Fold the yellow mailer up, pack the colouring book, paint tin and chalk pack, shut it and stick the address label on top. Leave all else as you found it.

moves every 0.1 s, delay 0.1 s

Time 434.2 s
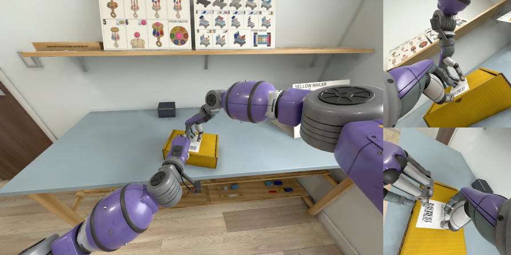C535 R504595364509599493417512555030t515529625i522578627m504569627r488565621e563528298 L494592344511571570489571430023t515472625i521435625m504434625r488434622e420594259 E500536

R504503516501488502500i500485499m500495498 L453488501498507501500t500504500i500496500m500496500r500496500e448467489
R502509507i500485498 L450488505497507501500t500501500i500499500m500499500r500499500e448460488
R500509502i500491498m500498499 L449488506497507500500t500505500i500495500m500495500r500495500e452456484
R500507500i500496499 L451488505497507500500t500501500i500499500m500499500r500500499e458454481
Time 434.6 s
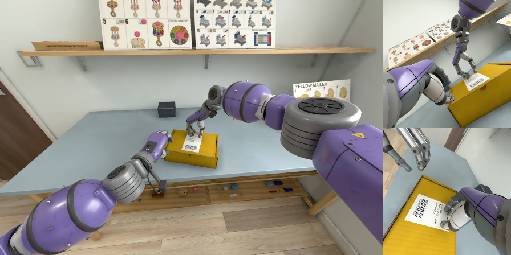C536 R506596370508600496410509542023t515529625i521569626m504566626r488565621e557534299 L474586343517574566481568429029t515475625i521431625m504431625r488431622e399580253 E500536

R501509500 L449488506497507501500t500506500i500495500m500495500r500495500e463452480
R501511500i500498500 L451489506497506501500i500496500m500496500e471454481
R502512499 L466492505498504500500i500496500r500496500
L486497503
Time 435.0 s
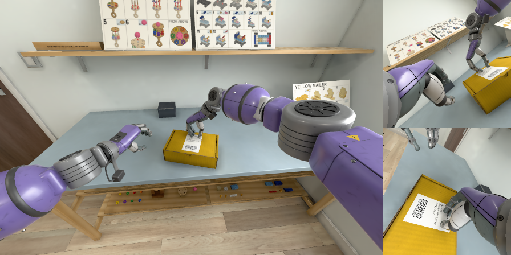C535 R505597371507600497410508543020t515529625i521564625m504563625r488565621e556536300 L453582345522576560473564428039t515480625i521427625m504427625r488426622e383561245 E500536

R504504499
R504494498i500501501m500503501 L500501501
R500491490
R496493479
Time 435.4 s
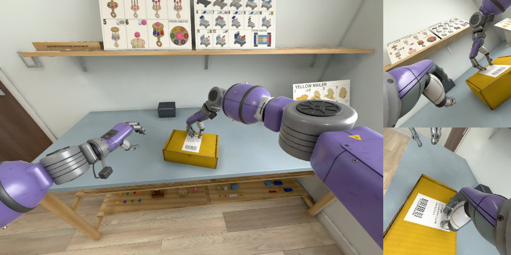C535 R506596370508600496410509543021t515529625i521564625m504565625r488565621e557535299 L449581345524577560472564428042t515481625i521425625m504425625r488425621e381557243 E500536

R495498471500500500500m500499500e528485495
R494500470e524484494
R496503479e514490496
R498507491
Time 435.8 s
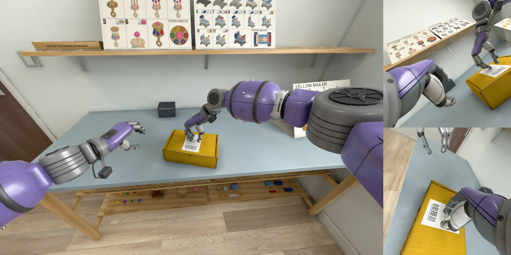C535 R503594359508600497410509543021t515529625i521564626m504565626r488565621e568528297 L449580345524577560472564428042t515481625i521425625m504425625r488425621e381557243 E500536

R500510498
R500509500
R500507501
R501510500
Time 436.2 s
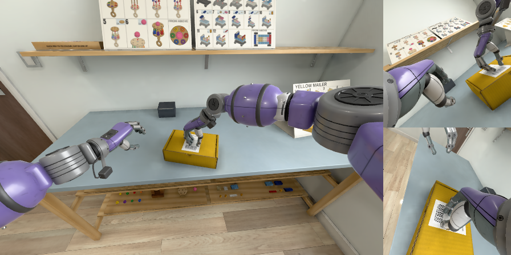C535 R503597357508600496410508543020t515529625i521563625m504564625r488565621e569529297 L449581345523577560472564428042t515481625i521425625m504425625r488425621e381557243 E500536

R501510500i500503500m500502500
Rm500503501
R502502500i500505501
R502491499m500504502
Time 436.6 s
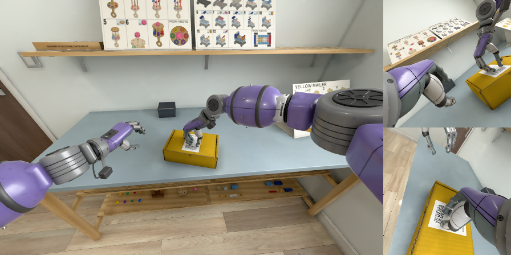C535 R502597357507600497410507543018t515529625i521562624m504562624r488565621e569529297 L449581345523577560472564428042t515481625i521425625m504425625r488425621e381557244 E500536

R500488492i500504502
R496492482i500500501
R497502483i500498500m500499500
R499508492i500498499e501498500
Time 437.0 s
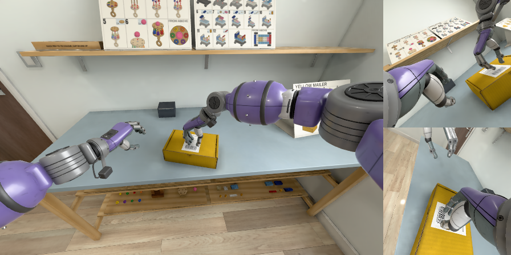C535 R502594353508600496410509543023t515529625i521567626m504566626r488565621e572526296 L449581345524577560472564428042t515481625i521425625m504425625r488425621e381557243 E500536

R500510499
R500508500
R500507500
R500509500
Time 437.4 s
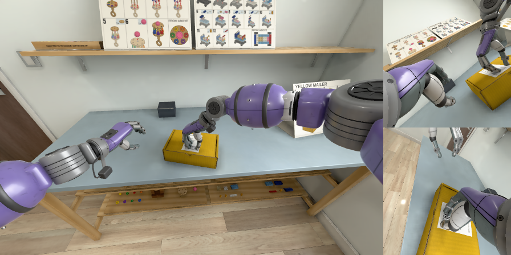C535 R502597351508600496410509543020t515529625i521564625m504564625r488565621e572526296 L449580345523577560472564428042t515481625i521425625m504425625r488425621e381557243 E500536

R501509500
hold
R502501499i500503501m500503501
R502491499m500504501
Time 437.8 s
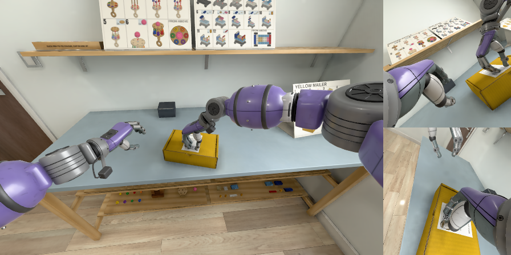C535 R501597352507600497410508543018t515529625i521562624m504562624r488565621e572527296 L449580345523577560472564428042t515481625i521425625m504425625r488425621e381557244 E500536

R501488500i500502501m500503501
Rm500501500
Ri500499500m500499500
R500500500
